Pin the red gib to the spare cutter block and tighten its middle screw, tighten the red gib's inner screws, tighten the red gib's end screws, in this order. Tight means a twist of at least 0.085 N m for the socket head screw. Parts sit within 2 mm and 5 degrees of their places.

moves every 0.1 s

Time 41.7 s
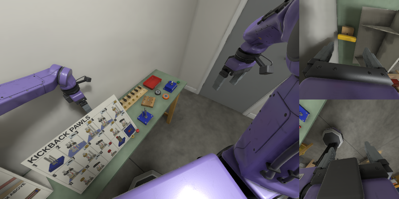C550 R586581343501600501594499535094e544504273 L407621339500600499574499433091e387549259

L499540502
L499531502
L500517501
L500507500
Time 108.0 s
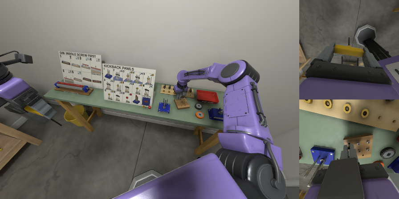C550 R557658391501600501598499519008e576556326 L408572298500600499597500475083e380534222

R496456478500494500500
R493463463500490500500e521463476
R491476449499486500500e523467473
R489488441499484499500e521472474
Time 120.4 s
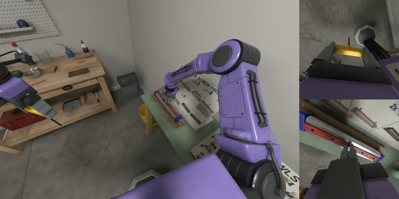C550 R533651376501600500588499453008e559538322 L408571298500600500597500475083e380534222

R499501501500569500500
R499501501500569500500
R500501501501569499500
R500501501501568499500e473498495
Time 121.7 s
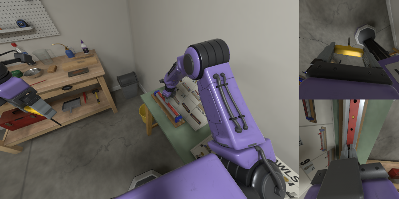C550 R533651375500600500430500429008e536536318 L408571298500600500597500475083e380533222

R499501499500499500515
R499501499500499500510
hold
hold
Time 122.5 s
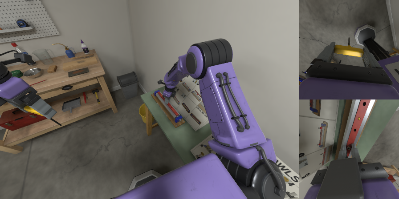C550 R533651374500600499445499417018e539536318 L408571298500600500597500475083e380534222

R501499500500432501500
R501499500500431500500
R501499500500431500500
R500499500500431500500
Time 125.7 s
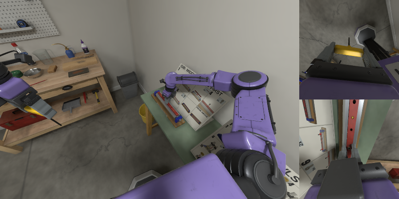C550 R533651374500600499429499429010e589564322 L408571298500600500597500475083e380534222

hold
hold
R500500499500505500500
R500500500500525500500
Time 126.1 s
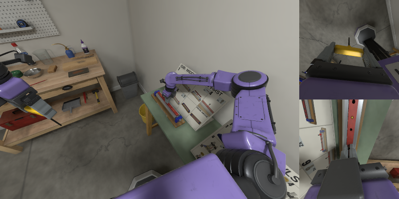C550 R533651374500600499426500433008e589563322 L408571298500600500597500475083e380534222

R500500500500548500500
R500500500500564500500e494490501
R500500499501568500500
R500500499501569500500
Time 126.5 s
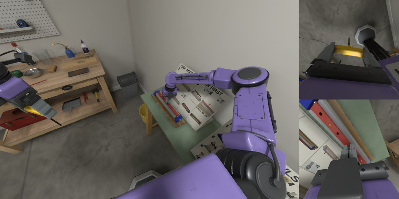C550 R532651375499600500400499506008e587560323 L408571298500600500597500475083e380534222

R500500500500569500500e492488501
R500500500500569500500
R500500500500569500500
R500500500500569500500e488485501
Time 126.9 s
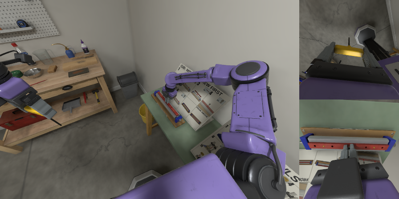C550 R532651375499600501442499581008e583555323 L408571298500600500597500475083e380534222

R500500500500569500500
R500500500500569500500
R500500500500569500500e483484500
R500500499500569500500
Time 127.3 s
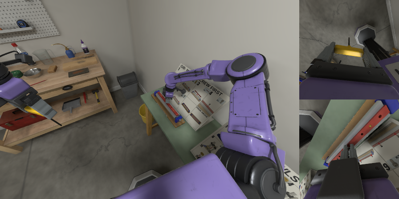C550 R532651376500600501527499596008e578549323 L408572298500600500597500475083e380534222

R500500499500568500500
R500500500500568500500e479485499
R500500500500569500500
R500501500500569500500
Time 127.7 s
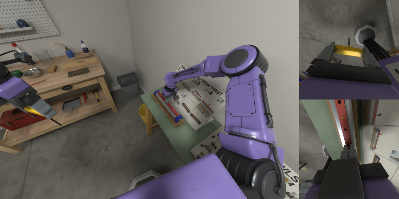C550 R533651376501600501592499539008e570543323 L408571298500600500597500475083e380533222

R500501500500569500500
R500501500500569500500e474489498
R500501500500569500500
R500501499500568500500
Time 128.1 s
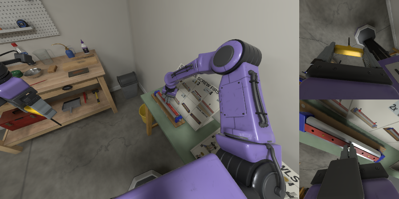C550 R533651376501600500588499452008e560538322 L408571298500600500597500475083e380534222

R500501499500568500500
R500501499500568500500e472495496
R499501499500569500500
R499501499500569500500
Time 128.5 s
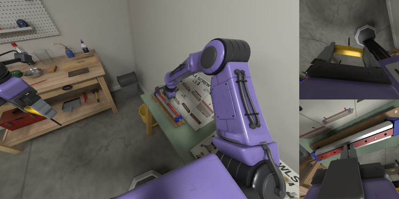C550 R534651375500600500529500404008e549535320 L408571298500600500597500475083e380533222

R499501499500569500500
R499500500500568500500e474501496
R499500500500564499500
R499500500500543499500
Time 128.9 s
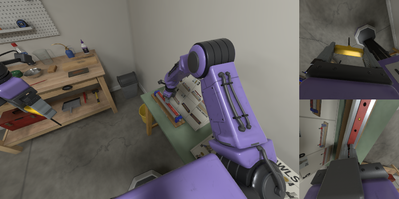C550 R533651374500600499438499422008e539535318 L408571298500600500597500475083e380533222

R499500500500520500500
R499500500500505500500
hold
hold
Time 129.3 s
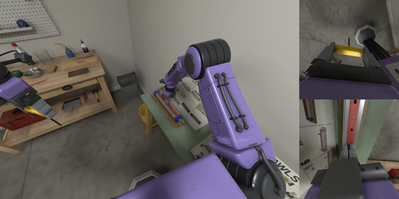C550 R533651374500600499430500428008e537536318 L408571298500600500597500475083e380534222

R499500500500499500514
R499500500500499500510
hold
hold
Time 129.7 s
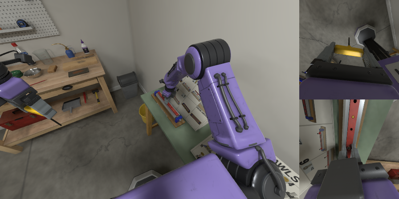C550 R533651374500600499431500428018e537536318 L408571298500600500597500475083e380534222

R501500500500496500500
R501500499500475500500
R500500499500452500500
R500500500500436501500
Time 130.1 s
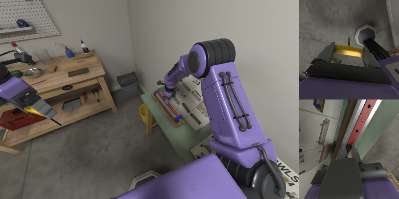C550 R533651374501600499464500407018e540535318 L408571298500600500597500475083e380534222

R501500500499432500500e530500506
R501500500499431500500
R501500500500431500500
R500500500500432500500
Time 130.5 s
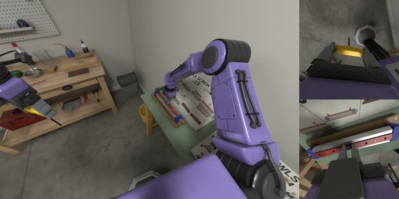C550 R533652375501600500550499413018e550536320 L408571298500600500597500475083e380534222

R500500499500432500500
R499500499499432500500e530509505
R500500500499431500500
R500500501500431500500
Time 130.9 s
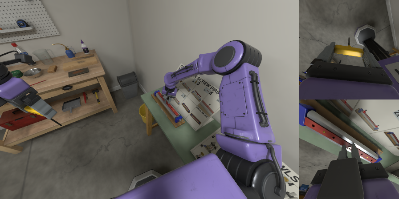C550 R533652376502600500599499485018e561539322 L408572298500600500597500475083e380534222

R501500500500431500500
R500500500500432500500e528515502
R500500500499432500500
R500500500499432500500
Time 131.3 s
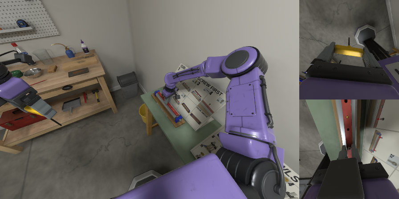C550 R532652376501600500574499567018e571544323 L408571298500600500597500475083e380534222

R500500500500431500500
R500500500500431500500e522517500
R500500500500431500500
R501500500500432500500
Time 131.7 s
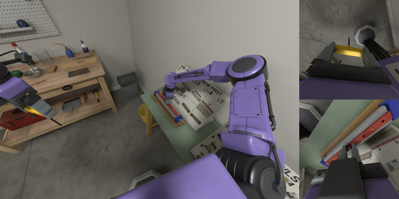C550 R532652376500600501505499600018e579550323 L408571298500600500597500475083e380534222

R501500500500431500500
R500500500500431500500e514516499
R500501499500431500500
R500500500500432500500
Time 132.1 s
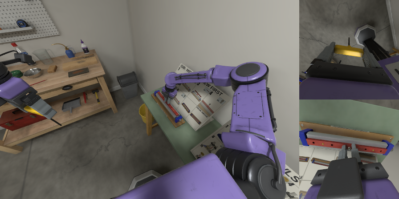C550 R532652375500600500418499558018e584556323 L408571298500600500597500475083e380534222

R500499500500431500500e510514499
R500499500500431500500
R500500499499431500500
R500500499499431500500
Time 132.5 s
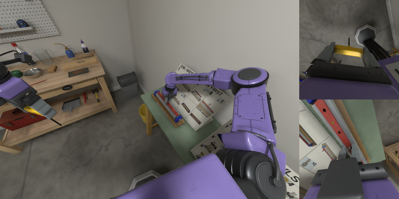C550 R532651374500600499404500473018e587561323 L408571298500600500597500475083e380534222

R500500500500436500500e507513499
R500500500500456500500
hold
R500500500500495501500
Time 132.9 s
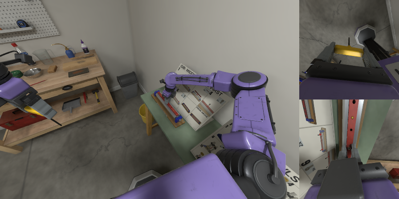C550 R533652374500600499429500430018e589564323 L408572298500600500597500475083e380534222

hold
hold
R500500500500500500482
hold
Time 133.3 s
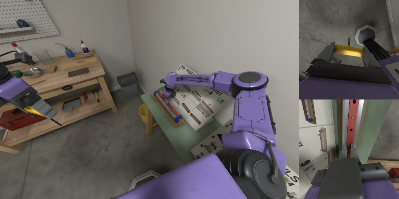C550 R533652374499600499429499430013e589564322 L408572298500600500597500475083e380534222

hold
hold
R500500500500504500500
R500500500500525500500
R500500500500549500500
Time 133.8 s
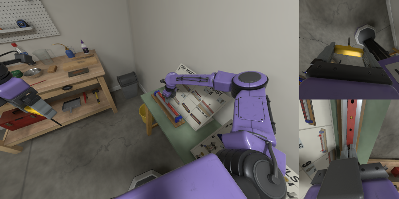C550 R533652374500600499427499432008e589564322 L408572298500600500597500475083e380534222

R500500500500564500500
R500500500500568500500e493488501
R500500500500569499500
R500500499500569499500e492489501
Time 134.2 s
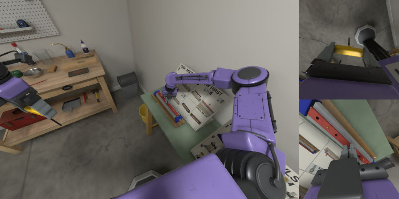C550 R532652375499600500401499517008e586559323 L408571298500600500597500475083e380534222

R500500499500569500500
R499500499500569500500
R500501499500569500500e488486501
R500501499500569500500
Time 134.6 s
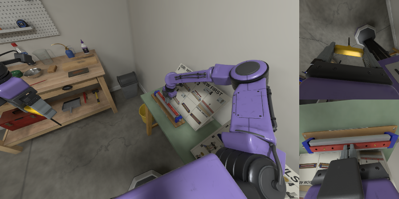C550 R532652375499600501452499587008e582554323 L408571298500600500597500475083e380533222

R500501500500569500500
R500501500500568500500e483485501
R500501499499568500500
R500500499499569500500
